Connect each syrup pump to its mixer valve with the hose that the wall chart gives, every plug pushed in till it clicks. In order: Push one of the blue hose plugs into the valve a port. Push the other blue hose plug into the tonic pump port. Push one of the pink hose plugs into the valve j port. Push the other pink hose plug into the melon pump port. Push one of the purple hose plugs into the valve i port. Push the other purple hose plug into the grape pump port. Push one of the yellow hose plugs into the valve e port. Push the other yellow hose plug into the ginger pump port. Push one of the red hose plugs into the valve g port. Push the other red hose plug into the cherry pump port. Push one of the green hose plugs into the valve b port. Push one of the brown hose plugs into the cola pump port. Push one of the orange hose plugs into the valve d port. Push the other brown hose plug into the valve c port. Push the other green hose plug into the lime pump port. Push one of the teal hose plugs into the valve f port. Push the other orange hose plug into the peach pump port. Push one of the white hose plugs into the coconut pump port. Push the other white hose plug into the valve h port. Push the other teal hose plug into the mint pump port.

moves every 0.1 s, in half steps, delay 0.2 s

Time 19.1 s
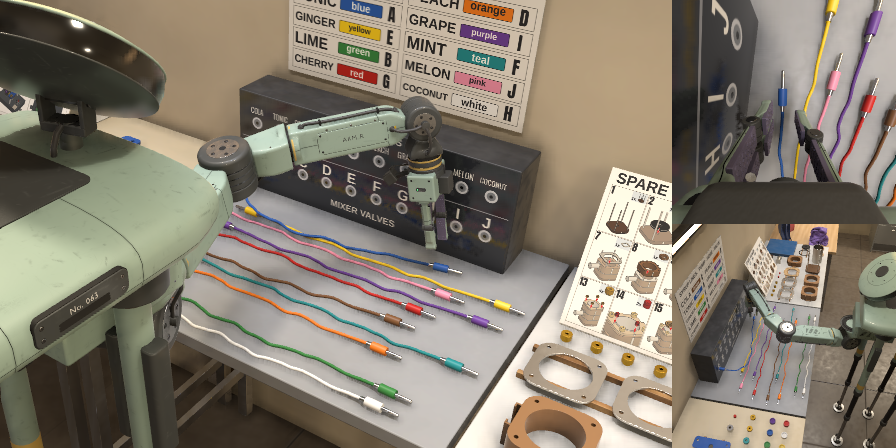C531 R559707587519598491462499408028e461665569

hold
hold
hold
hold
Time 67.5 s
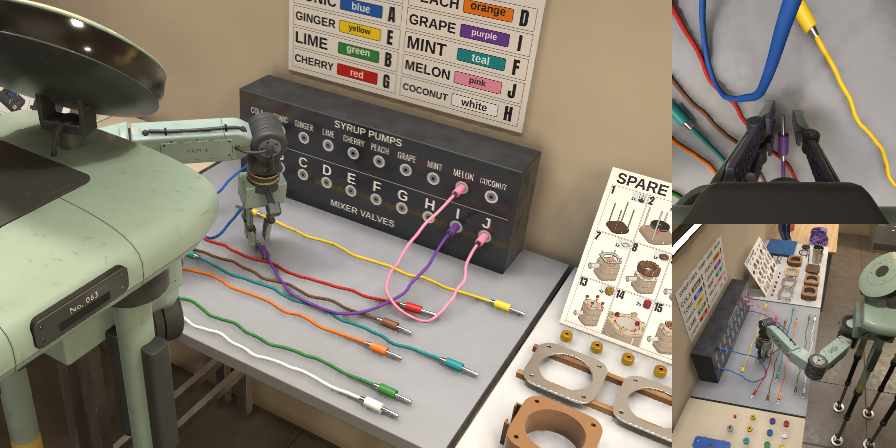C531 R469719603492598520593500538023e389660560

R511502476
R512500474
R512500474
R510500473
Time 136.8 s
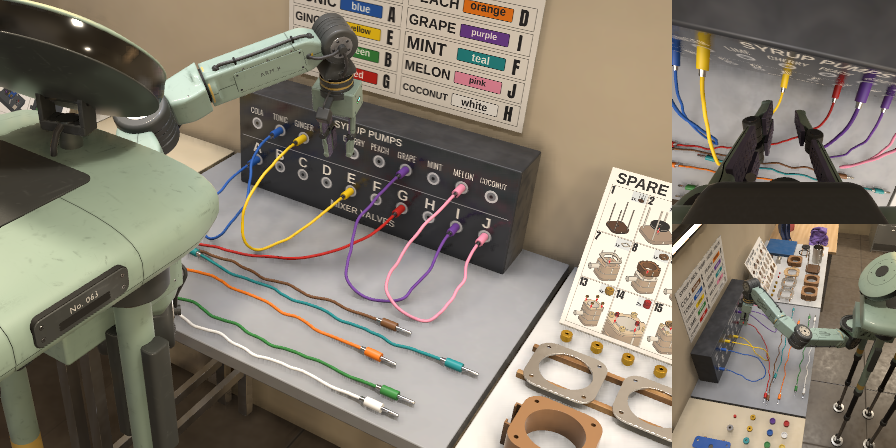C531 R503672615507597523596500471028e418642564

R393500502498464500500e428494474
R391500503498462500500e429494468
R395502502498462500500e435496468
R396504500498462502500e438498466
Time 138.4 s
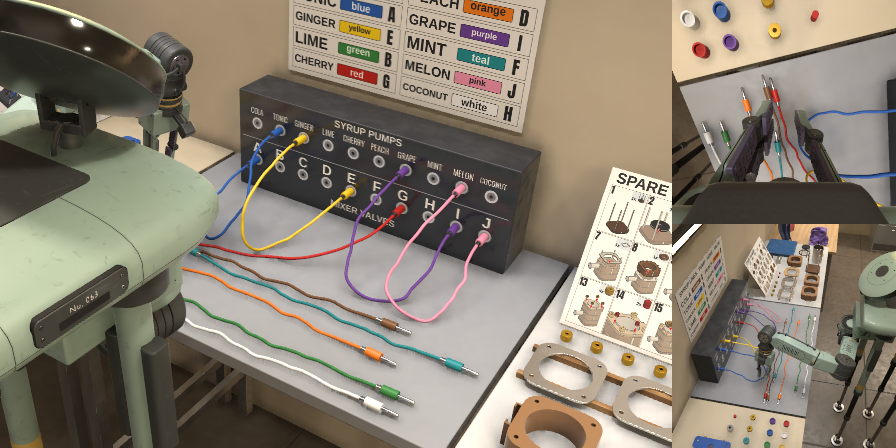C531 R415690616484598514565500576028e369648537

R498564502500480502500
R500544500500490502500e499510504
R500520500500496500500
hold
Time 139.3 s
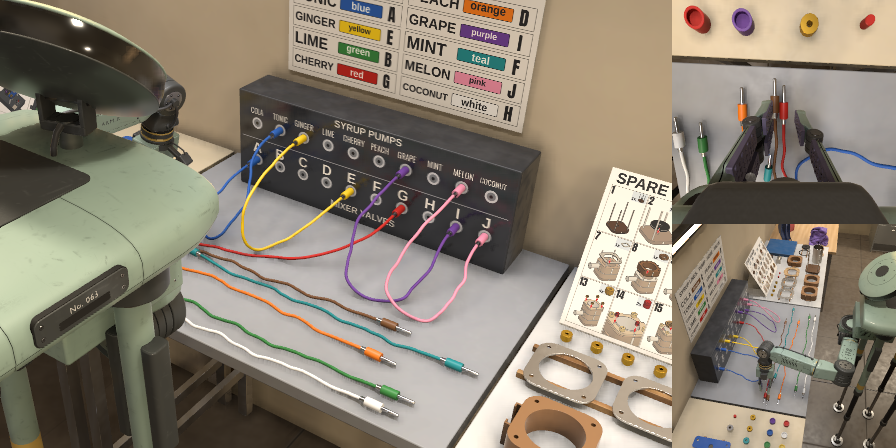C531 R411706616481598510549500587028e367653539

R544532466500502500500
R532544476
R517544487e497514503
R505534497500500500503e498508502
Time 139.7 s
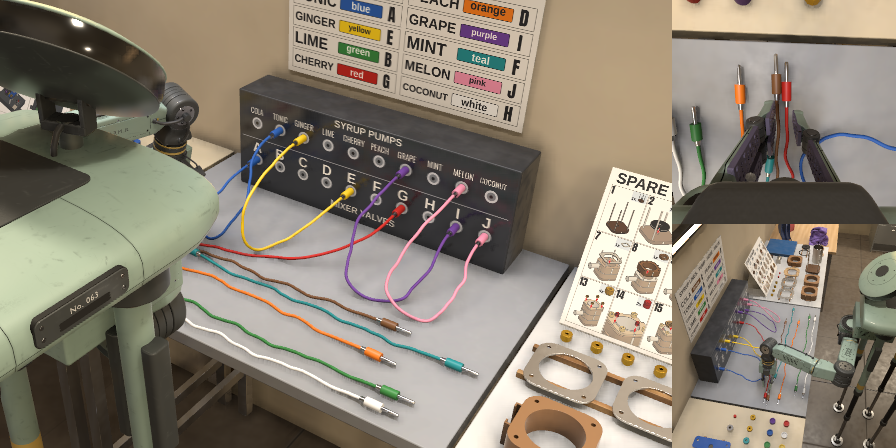C531 R420713609481598511550500587022e367656539

R500530500
R500528500
R499516506
R497504514
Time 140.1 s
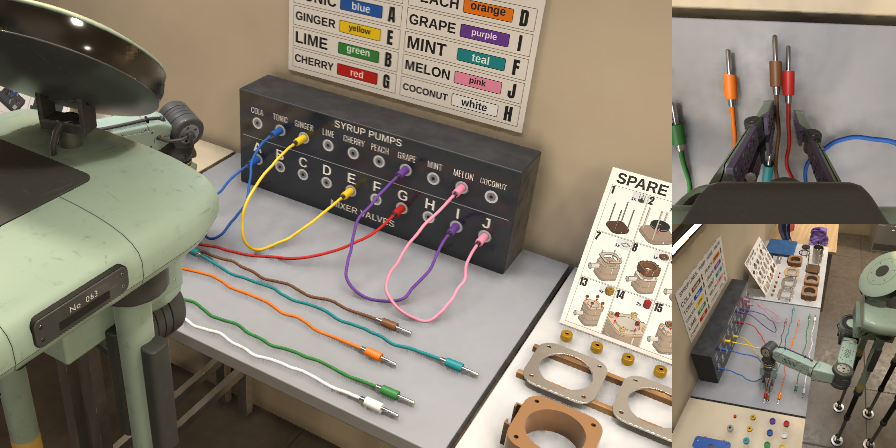C531 R421720609481598511550500587025e366658540

R488502518
R478500518
R472500516
R475500513
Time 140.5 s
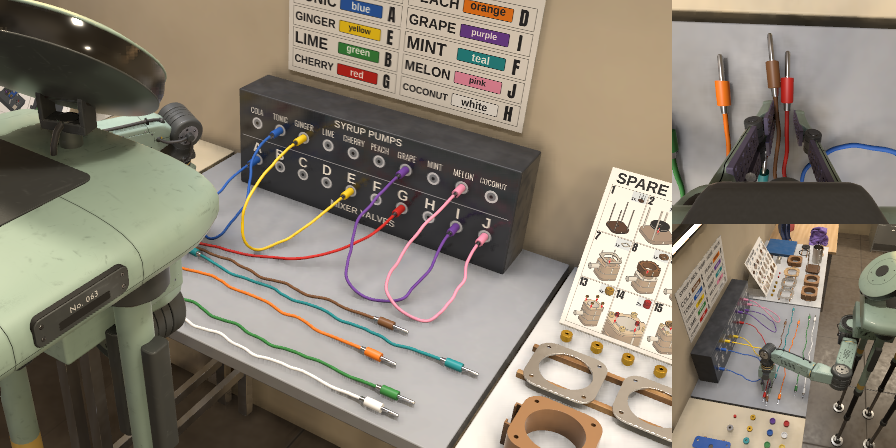C531 R418721612481598511550500587025e367659541

R484500507
R495500503
hold
hold
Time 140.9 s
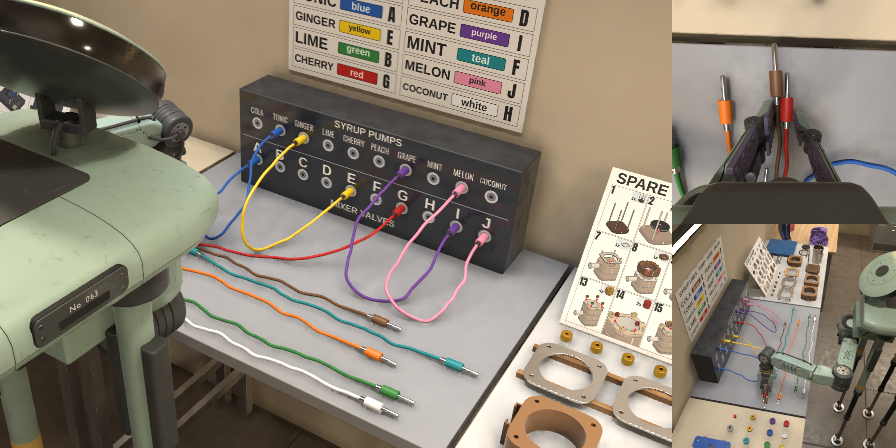C531 R414721614481598511550500587025e366660540

hold
hold
R501502504
R501504506498500500475
hold
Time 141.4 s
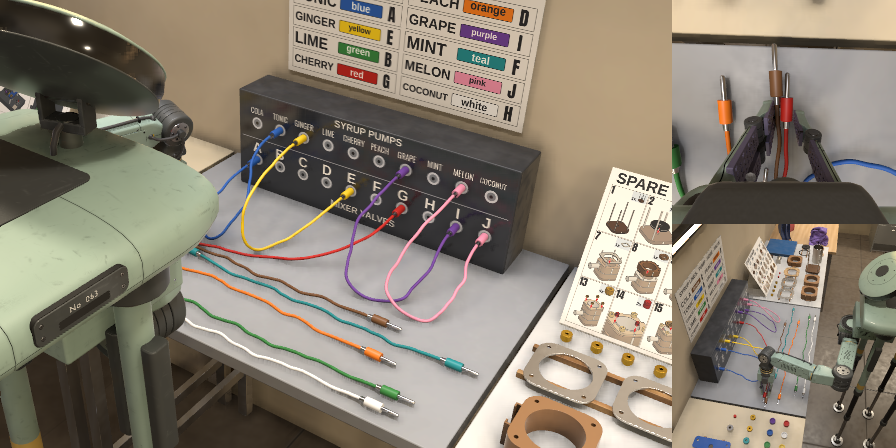C531 R415721614481598511550500587025e366660540

R500504502
R500504502
hold
hold
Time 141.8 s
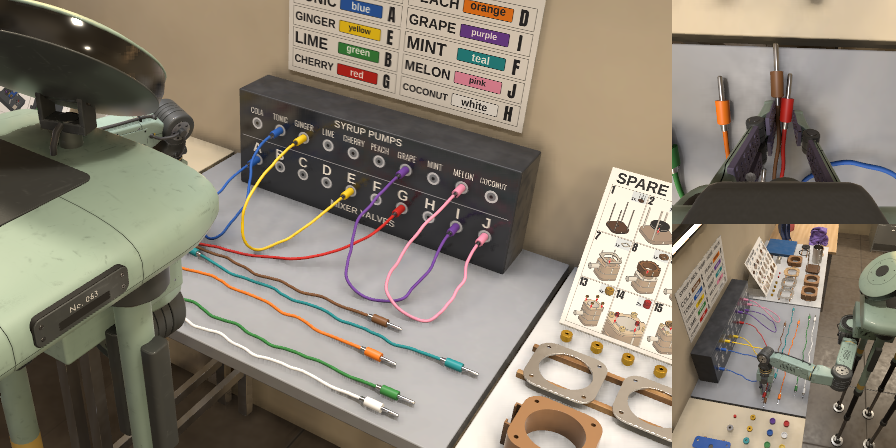C531 R415720615481598511550500587021e367660541

hold
hold
hold
hold
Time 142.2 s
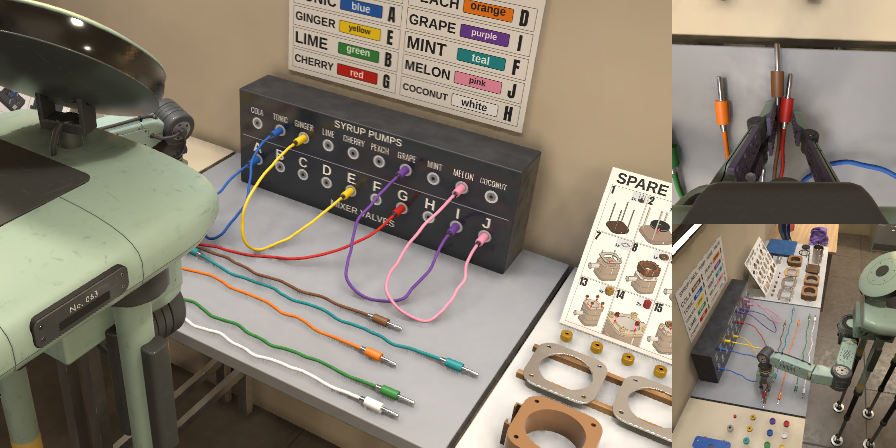C531 R415720615481598511550500587020e367660541

hold
hold
hold
hold
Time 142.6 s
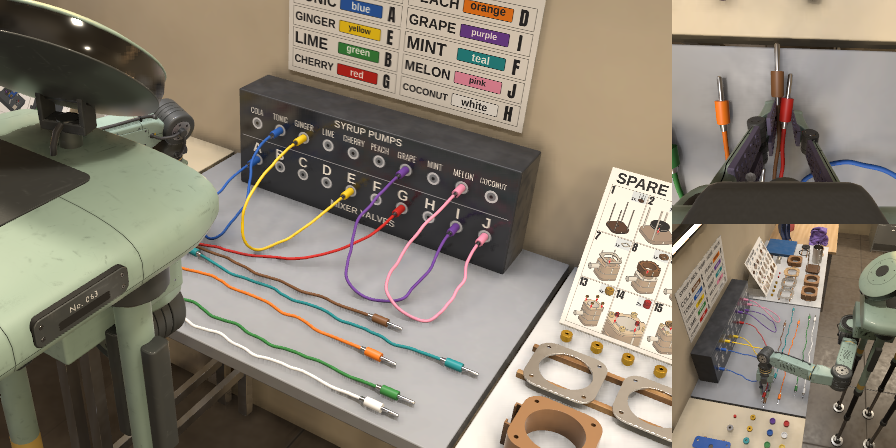C531 R415720615481598511550500587020e367660541

hold
hold
hold
hold
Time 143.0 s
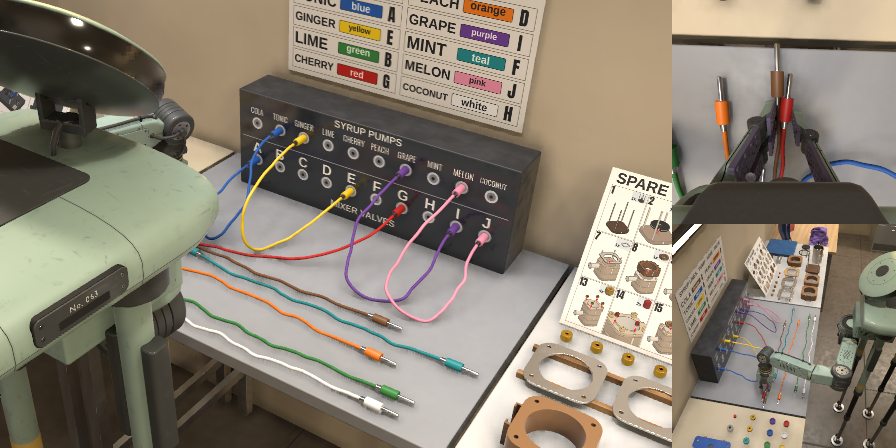C531 R415720615481598511550500587020e367660541

hold
hold
hold
hold
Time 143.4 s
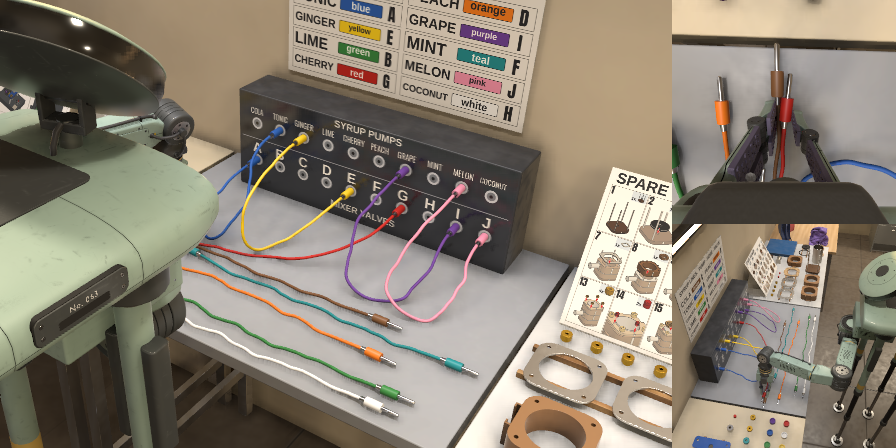C531 R415720615481598511550500587020e367660541

hold
hold
hold
hold
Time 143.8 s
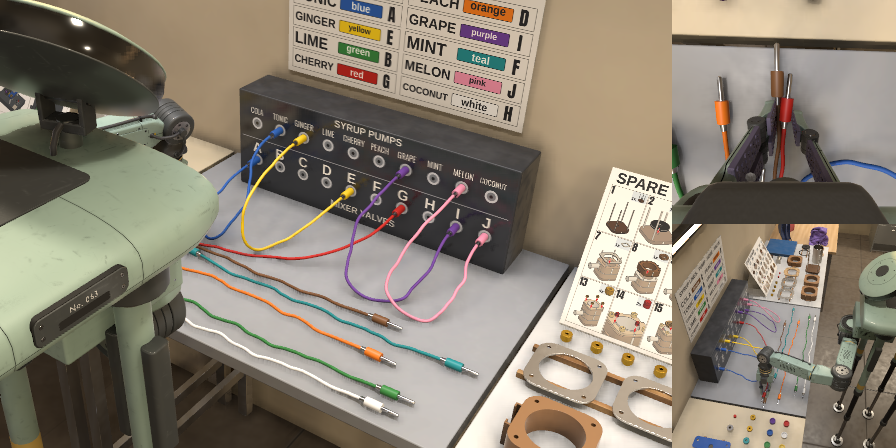C531 R415720615481598511550500587020e367660541

hold
hold
hold
hold
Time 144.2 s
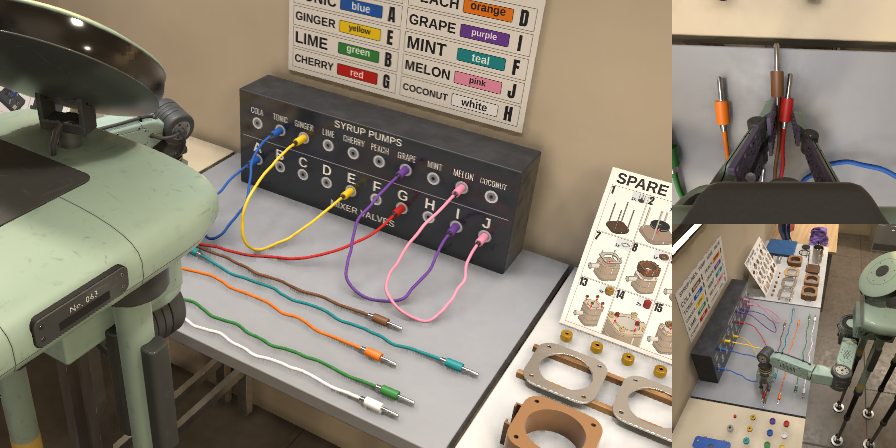C531 R415720615481598511550500587020e367660541

hold
hold
hold
hold
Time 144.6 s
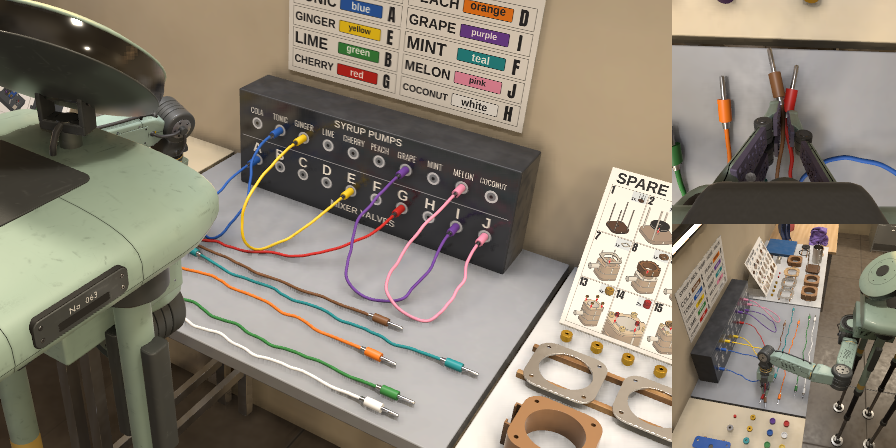C531 R415719615481597512550499586008e367659541

hold
hold
hold
hold
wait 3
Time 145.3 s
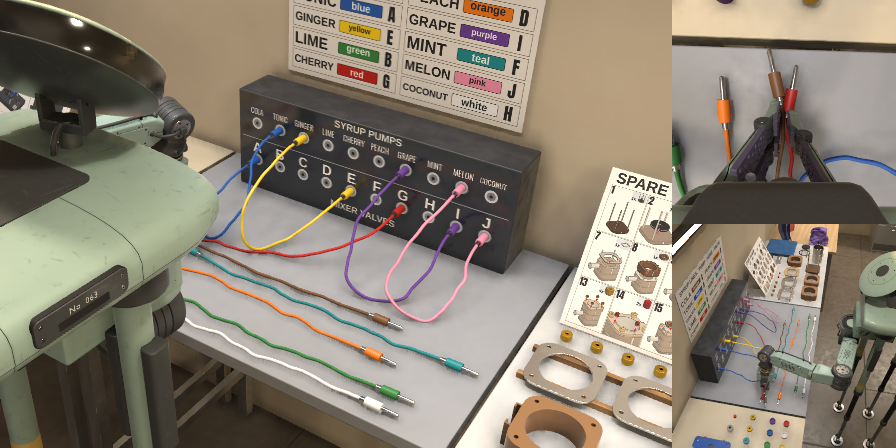C531 R415719615481597512550499586009e367659541

hold
hold
hold
hold
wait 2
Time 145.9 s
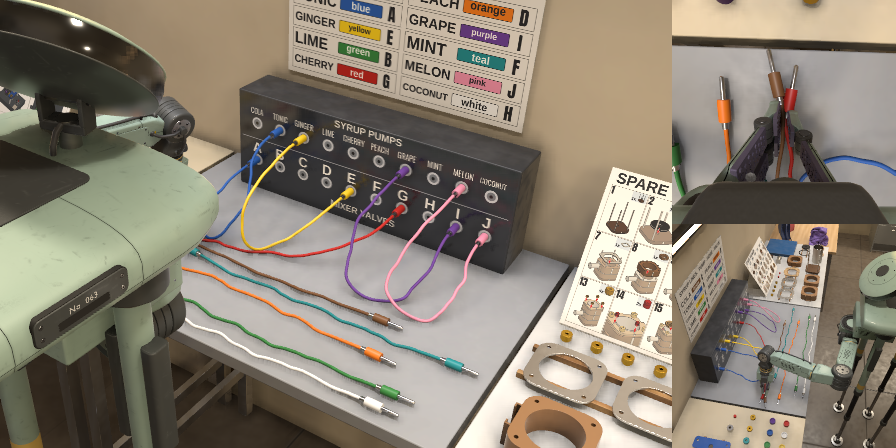C531 R415719615481597512550499586009e367659541

hold
hold
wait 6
R500502502500500500500
hold
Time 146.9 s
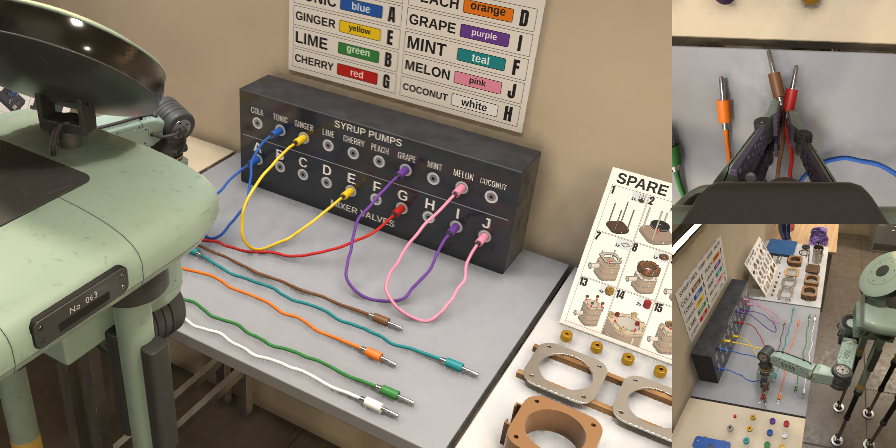C531 R415719615481597512550499586009e367659541

hold
hold
hold
R500500500500500500500
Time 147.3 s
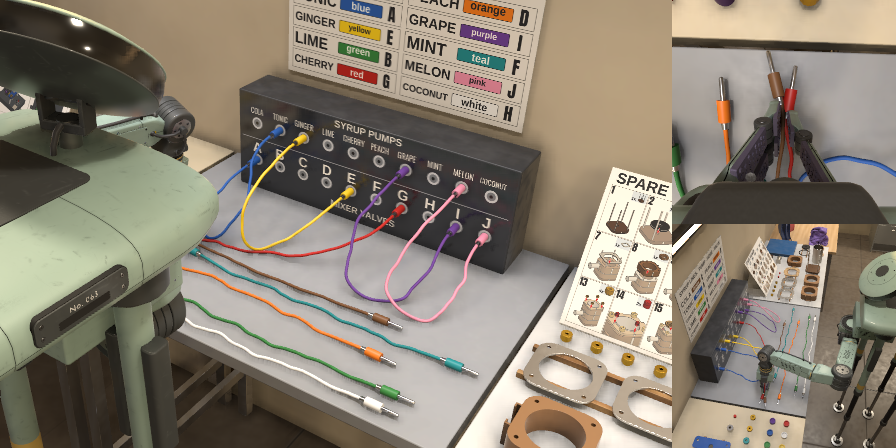C531 R415719615480597513550499586009e367659540

hold
hold
hold
R500500500500500500500
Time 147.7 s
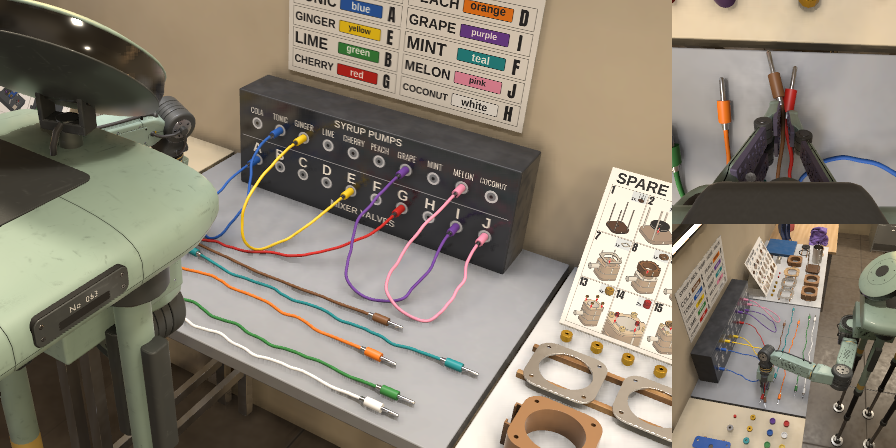C531 R415718615480597513550498586008e367659540

hold
hold
hold
R500502500498500500520
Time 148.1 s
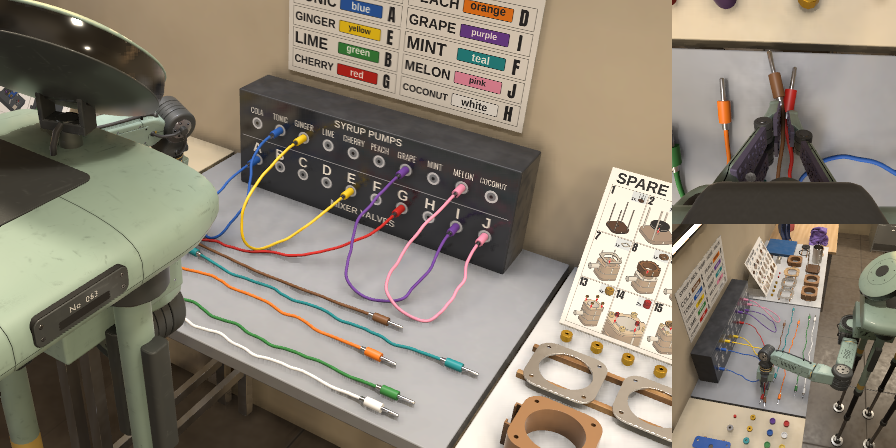C531 R415718615480597514550498586008e367659540

hold
hold
hold
hold
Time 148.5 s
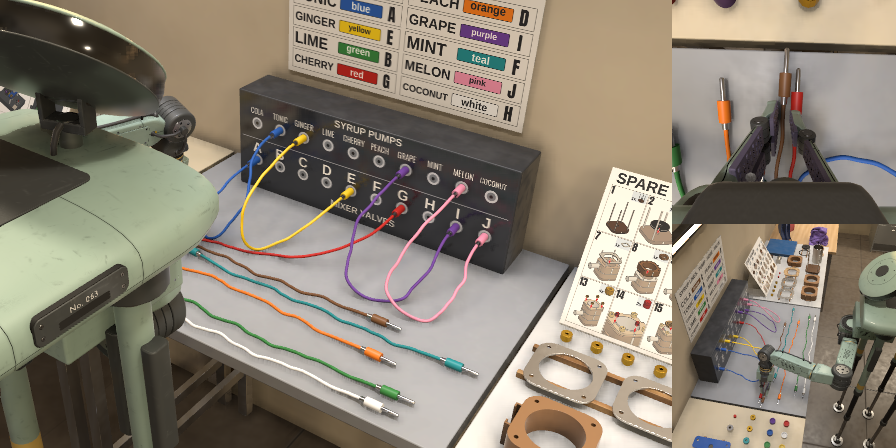C531 R415718615480597513551499586022e367659540

hold
R500500500
R498492498497500497500
R495478497
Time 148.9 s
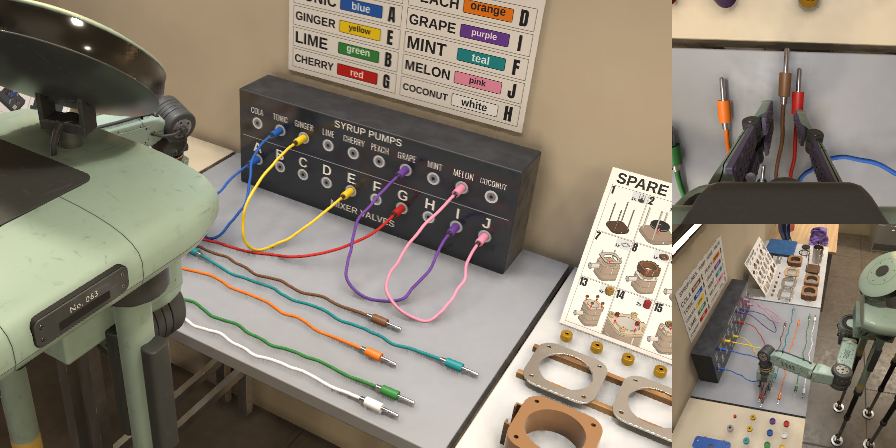C531 R415718615480597513551499586029e367659540

R490460500
R487450501498498500500
R489456502
R492472500
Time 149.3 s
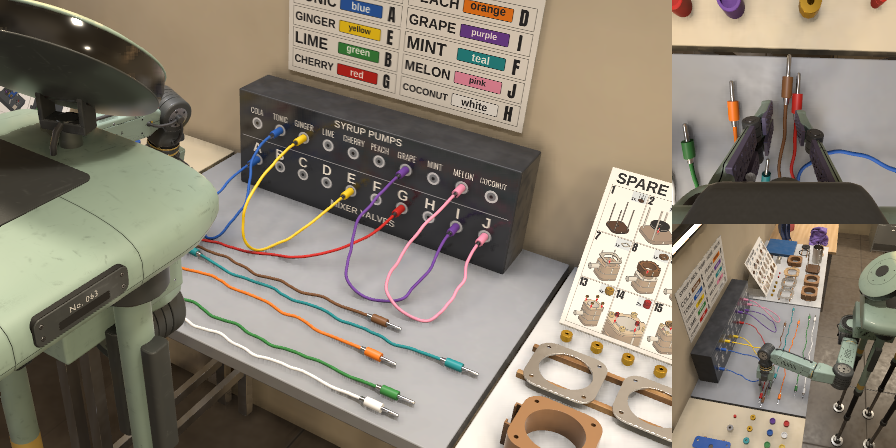C531 R413710615481598511550500587029e367656539

hold
R498496500
Re501490496
hold
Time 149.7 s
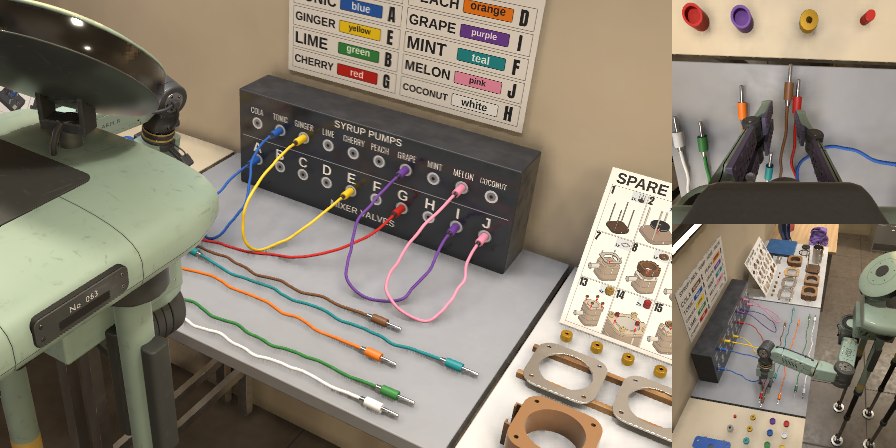C531 R412707615482598511550500587029e367655539

hold
R504502501500502500485
R525506497
R550512494500504500500
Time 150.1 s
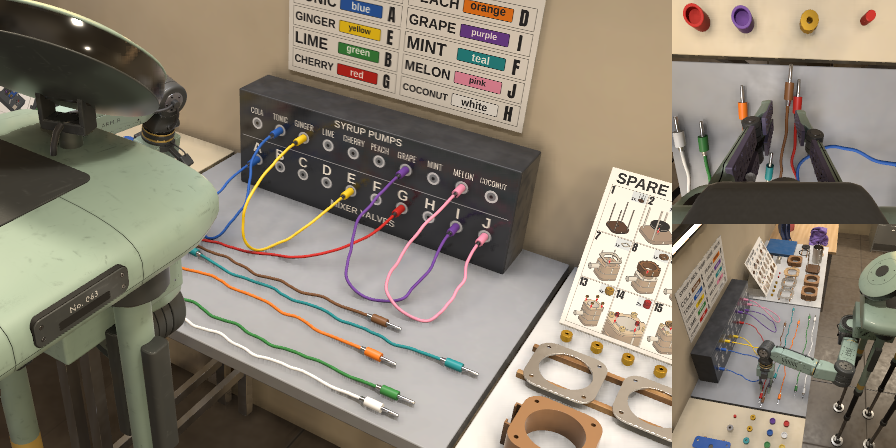C531 R412707615481598511550500586027e367654539

R562524495500506500500
R560534495500506500500
R540538496
R513540499e501514506
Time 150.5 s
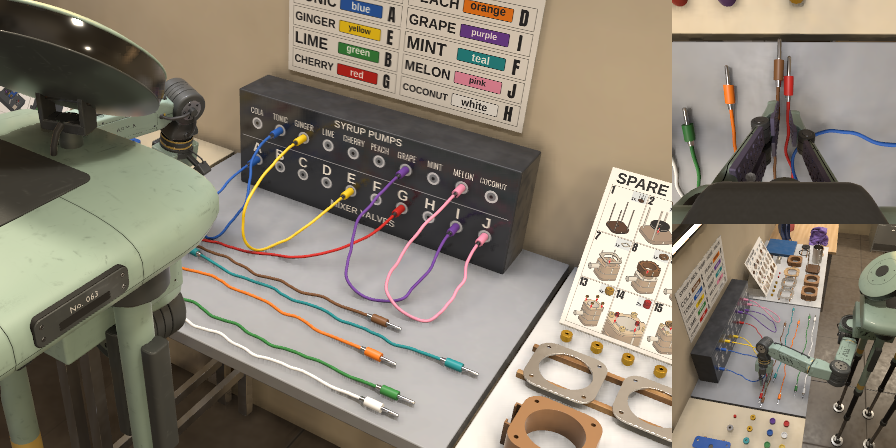C531 R424711614482598511553500585014e371656544

R500536500e494512499
R498528502500500498512
R493520505
R486512507
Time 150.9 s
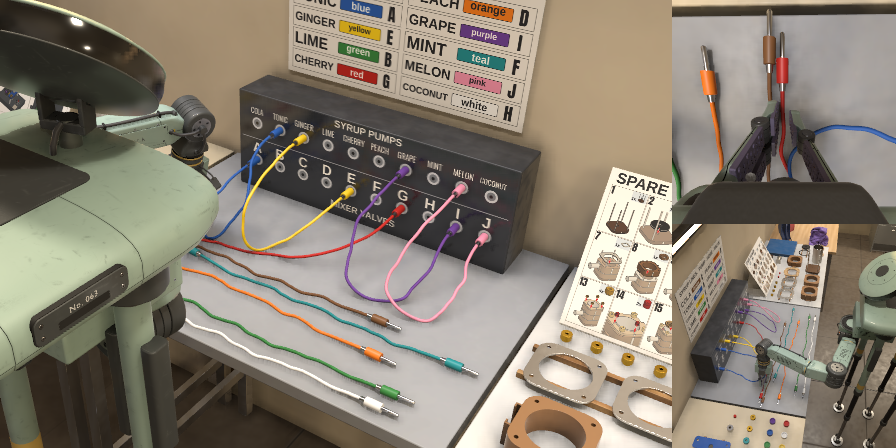C531 R426719614482598512554500584014e371659545

R479506510
R471506512
R468506516
R472504516502500502500
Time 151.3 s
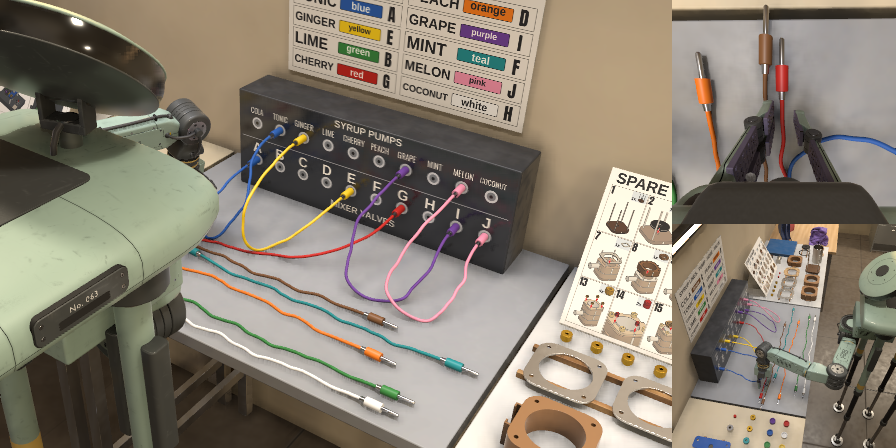C531 R422720616483598511554500584025e370661544

R472506516
R474506515e497496495
R481506510
hold
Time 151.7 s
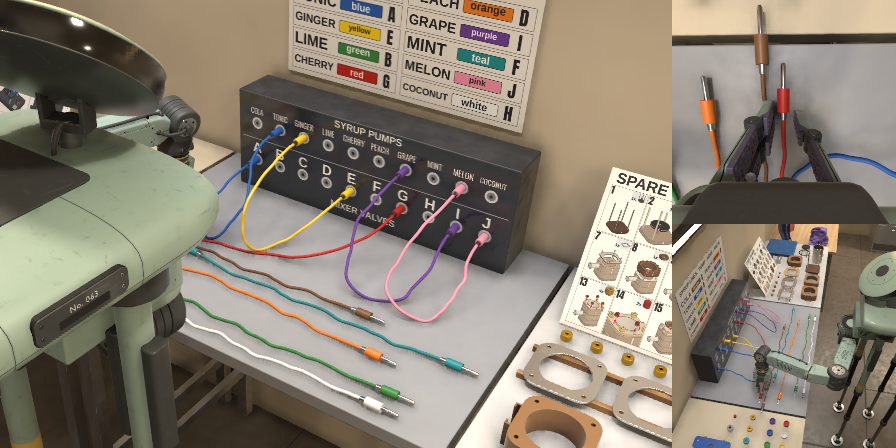C531 R417720619482598511554500584025e369661544

hold
hold
hold
R495510503
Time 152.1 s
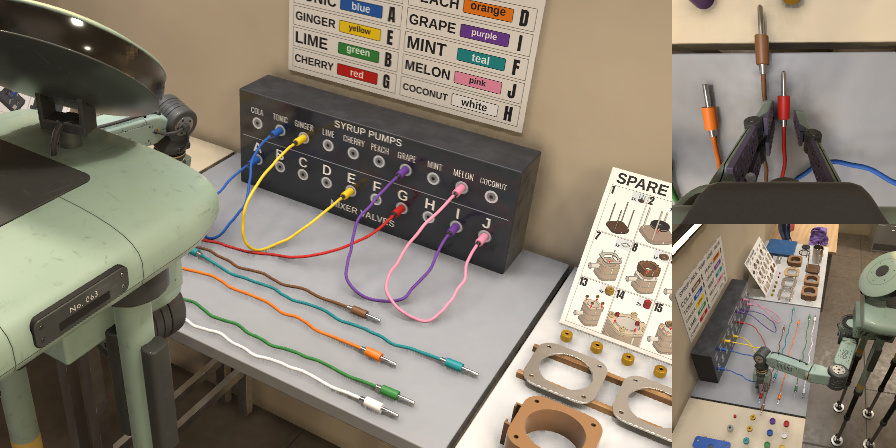C531 R416720620482598511553500585025e369660544

R495512503502500500475
R495512503
hold
R497508503
hold
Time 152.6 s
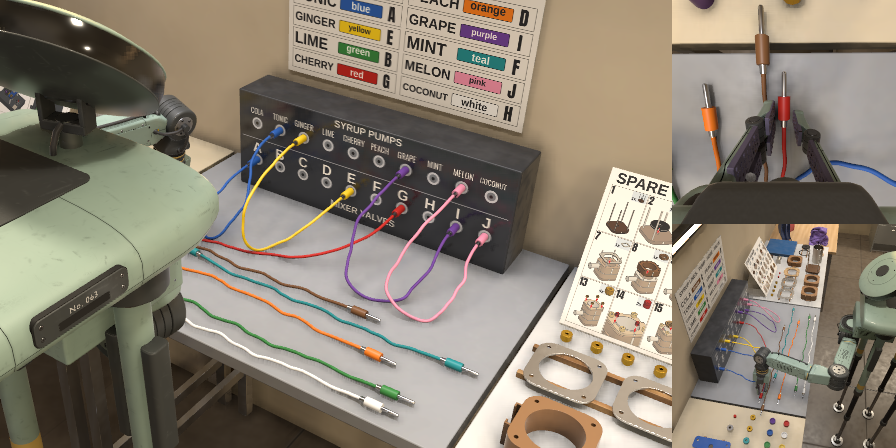C531 R416721620482598511553500585017e369661543

hold
hold
hold
R500480502502502500500
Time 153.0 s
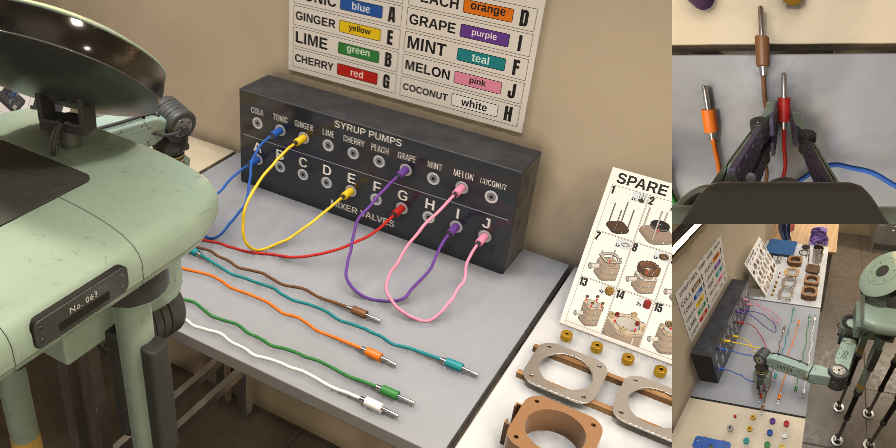C531 R416721620482598511553500585015e369661543

R500450502502508500500
R500418500500520500500
R500400500500530500500e505454487
R500398500500534502500e505452485
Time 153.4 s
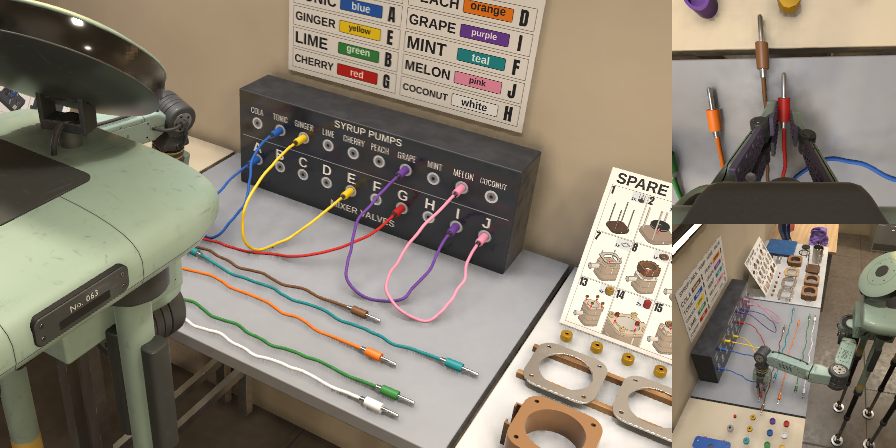C531 R416714620483598513558499582015e369657542

R504400499500536502500e507460487
R518410500500538500500e513466497
R539422498500538500500e519472506
R566440498500536500500e529476518
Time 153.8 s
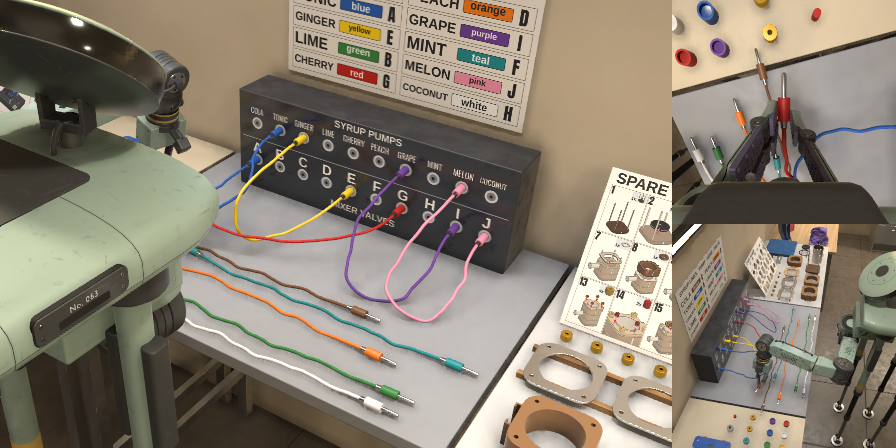C531 R416692620486597518577499564015e370648539

R584458498500536502500e537482528
R597466498500536500500e542486534
R601472497500536500500e546488534
R601476497500536500500e548490535
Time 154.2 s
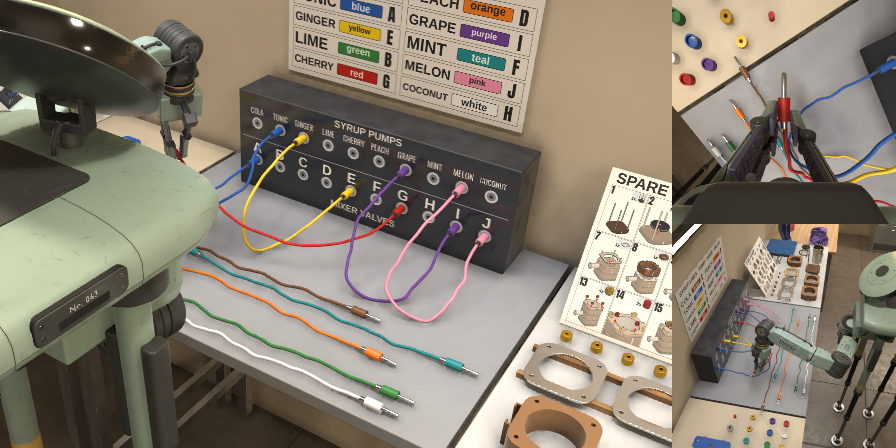C531 R432679619491597521592500540015e378644545

R601480497502536500500e550492535
R605486496502536498500e552496536
R608494494500536498500e556500536
R603500496500536500500e558504535
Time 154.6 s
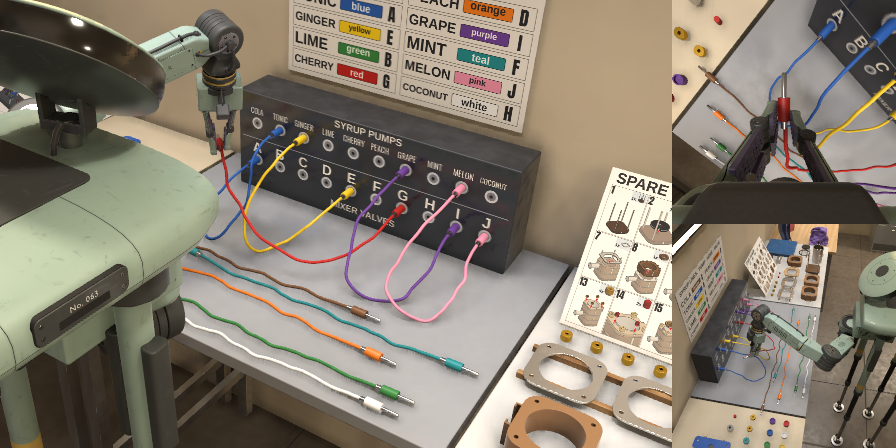C531 R454674618497597523599500513015e390642553

R603502496500536500500e560504533
R603500496500536498500e563504532
R603500498500536498500e566506528
R603502498502536500500e570510527
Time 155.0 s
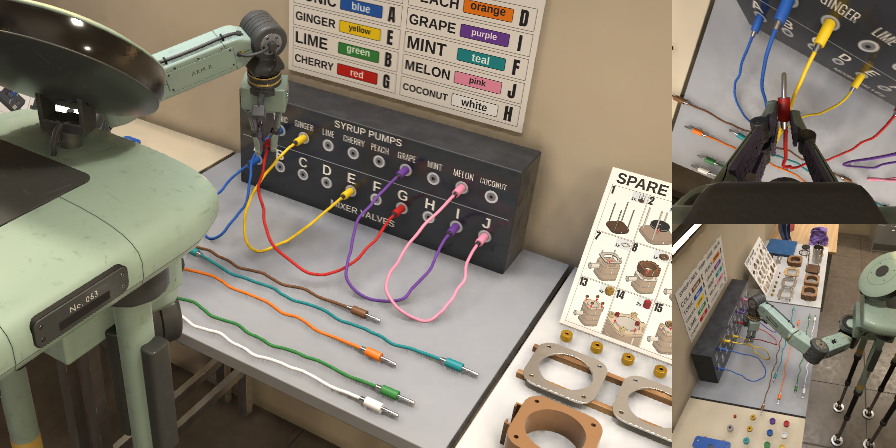C531 R478674617503597522599500485015e404642561

R601506497502536500500e571510523
R586520498500534498500e557514520
R567534500500530498500
R538540502502520498500
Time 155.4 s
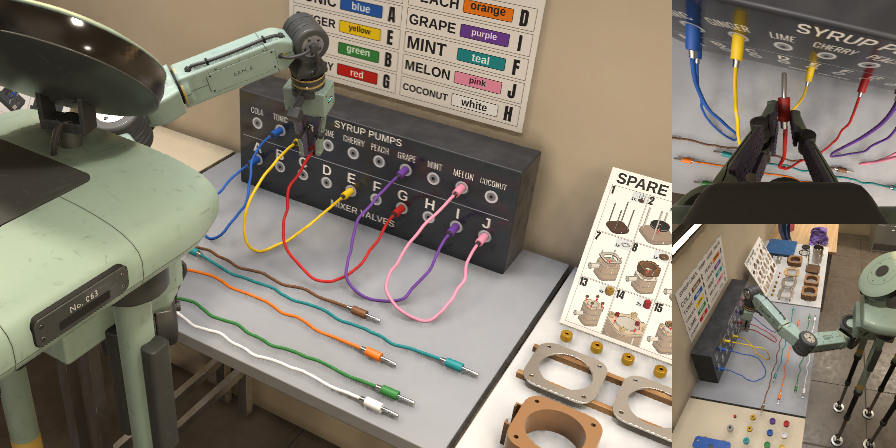C531 R500675616509597521591501459015e419644566

R512534503500510498500
R500518502
R498506502500500500500
hold
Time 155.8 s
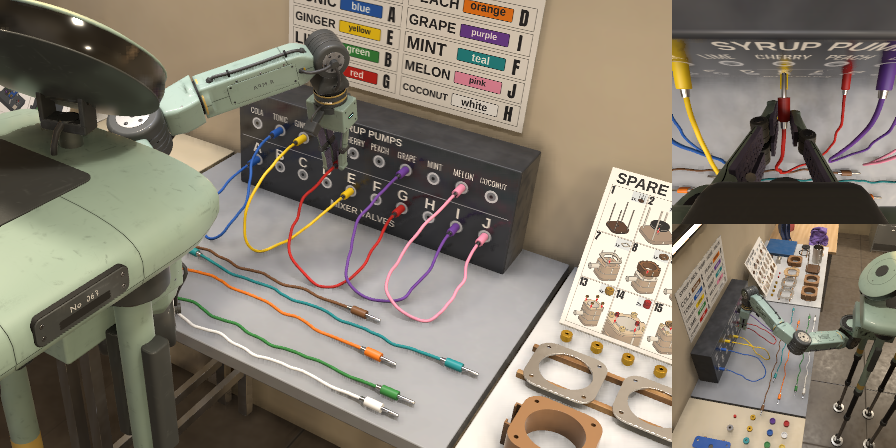C531 R507683617512597520585500447015e421649568

hold
hold
hold
R502496502
R503494505
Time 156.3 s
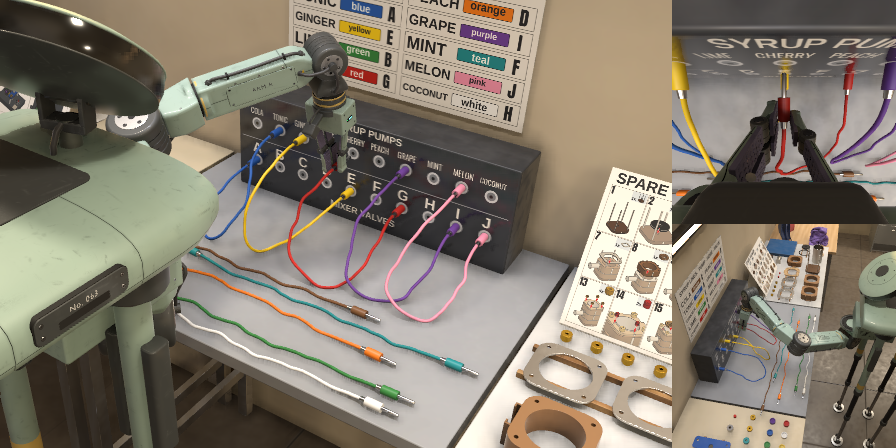C531 R507683617512597520585500447015e421649568

R505494507
R506498509
R506500509
R506500509
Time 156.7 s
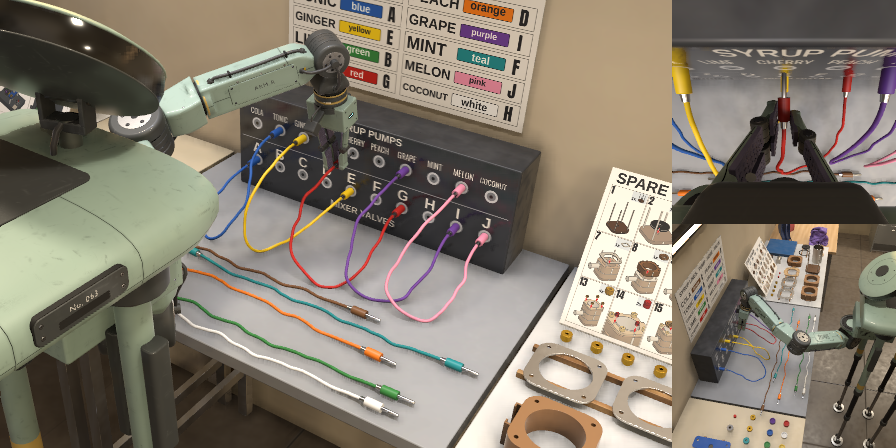C531 R508682618512597520585500447015e423649568

R506500509
R506500509
R506500511
R504502511
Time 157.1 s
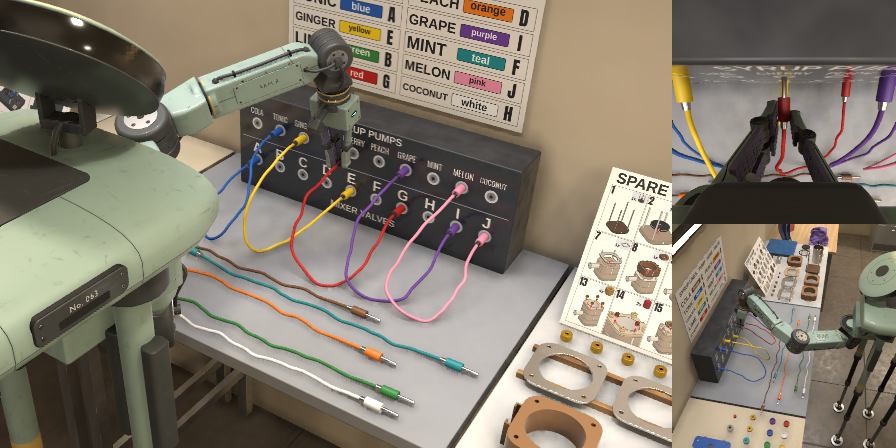C531 R509682620512597520585500447015e425649569

R504502509
R506502511
R507502514
R507502514
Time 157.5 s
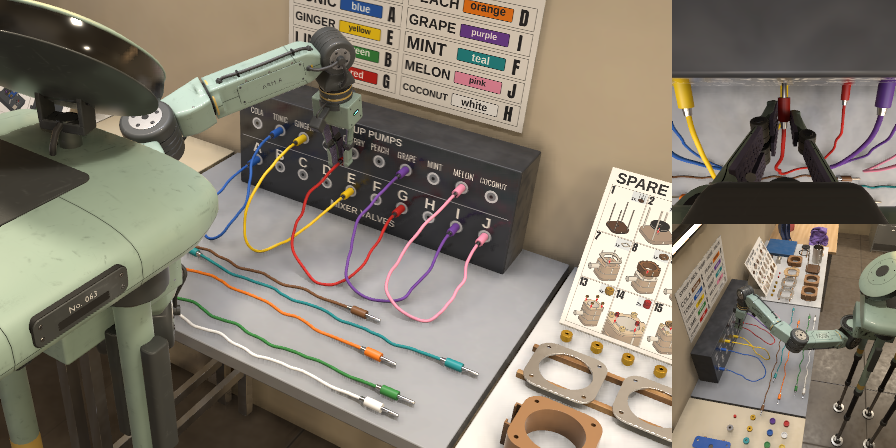C531 R510682622512597520585500447015e427649569

R507502514
R509502516e511494498
R510502519
R510502519
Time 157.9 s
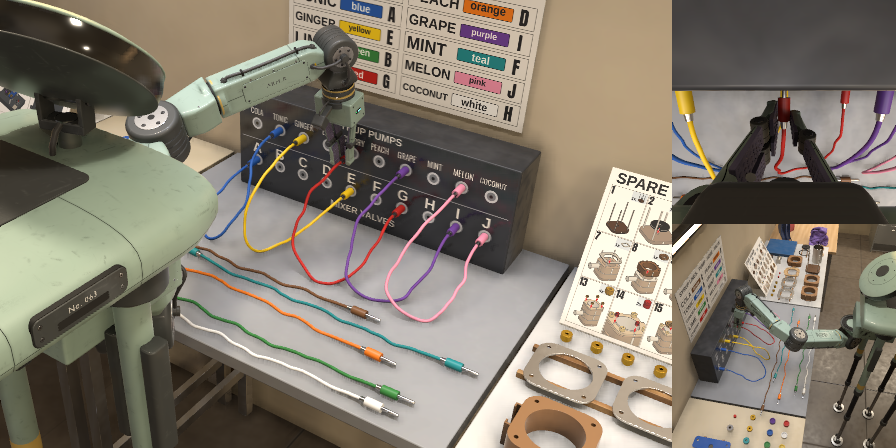C531 R511682624511598519585500447015e430649569

R509502516
R505504513
hold
hold
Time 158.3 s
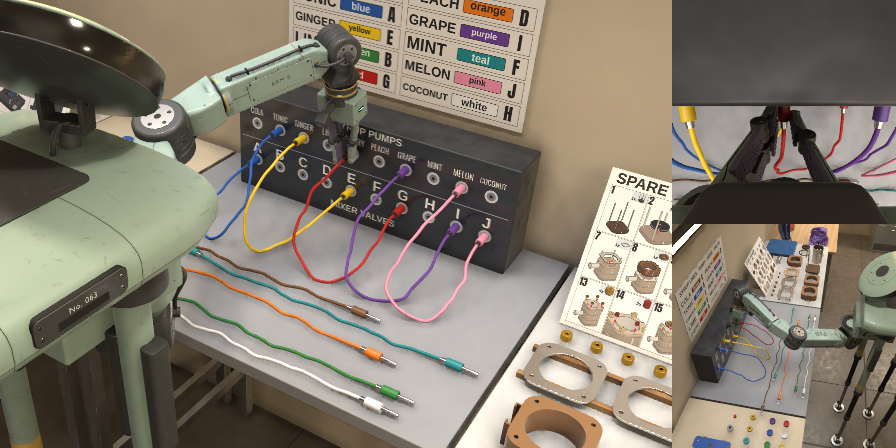C531 R512682625511598519585500447015e432649569

R499502504
R497502497502500498514
R497502497502500498513
hold
hold
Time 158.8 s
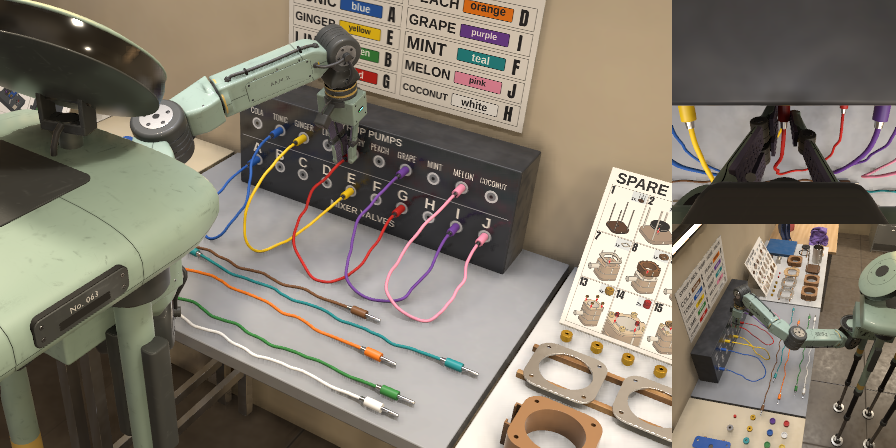C531 R512682625512597520585500447017e430649569

hold
hold
R498496500
R498474498500496500500
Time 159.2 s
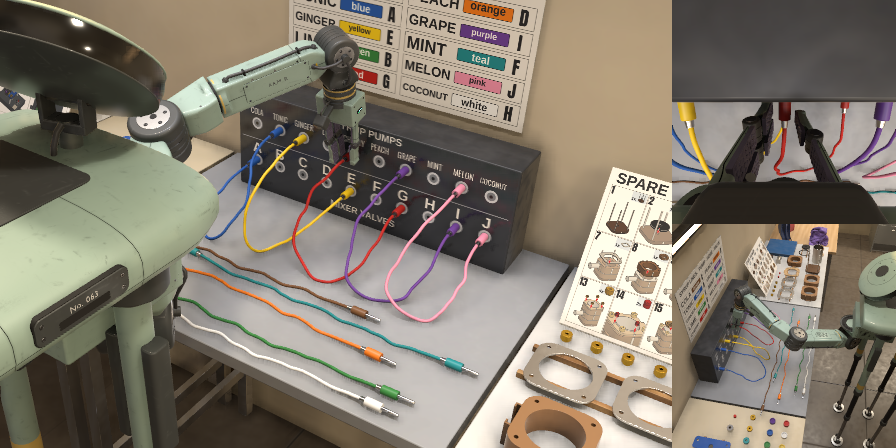C531 R512682625512597520585500447028e430649569

R493450492500490500500
R473450482500480500500
R447464472500470500500e456468484
R424482463498464500500e427474480
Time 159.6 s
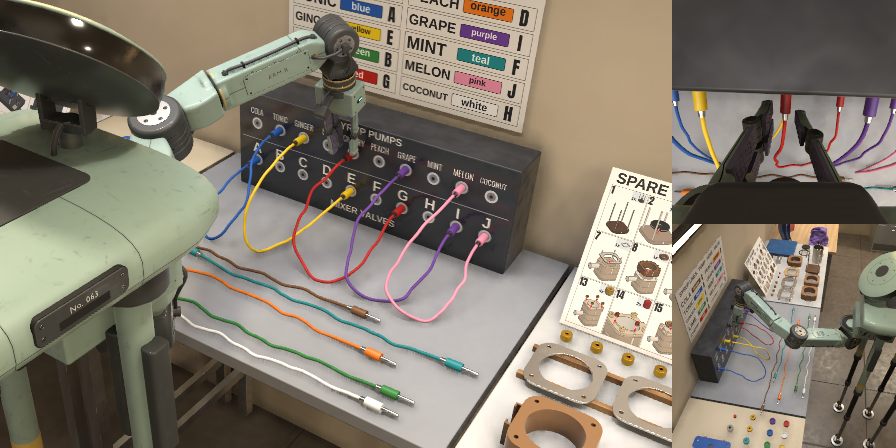C531 R509674623511597521589500454028e429645568

R411496456498464500500e413484477
R404506453498464502500e408490472
R402508450498464502500e411490467
R406510451498464502500e416492464
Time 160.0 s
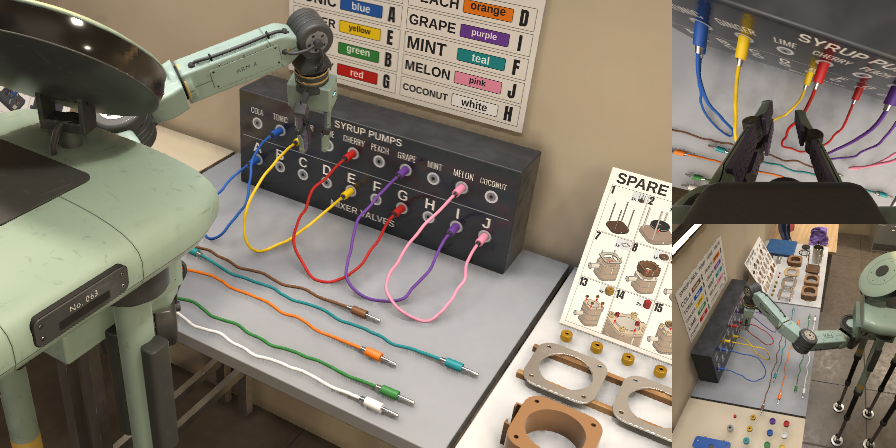C531 R491672614505597523598500480028e410641562

R408514454498462502500e421496460
R411520456498464500500e425500459
R421524460498468500500e433504461
R424530463496468501500e437506460
